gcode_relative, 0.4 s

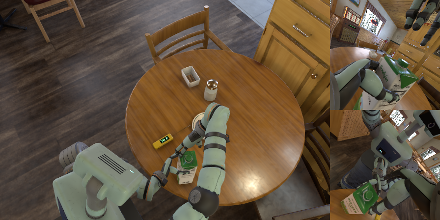R 486 16 317, 0 0 -100, -99 16 0, 75, tips 13 -4 104, 20 83 105, 5 83 105. L 475 18 189, 87 -42 -26, -43 -90 0, 62, tips 12 -2 105, 18 -76 105, 3 -77 105. Camera 178 -302 1320, 28 44 -85, 84 -55 -1

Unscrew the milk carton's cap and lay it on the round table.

T1 G91 G1 X-1.3 Y0.5 Z-6.7 A0.0 B0.0 C0.0 S74.5
T2 G91 G1 X0.5 Y0.9 Z-3.6 A-0.2 B-0.2 C0.0 S47.2
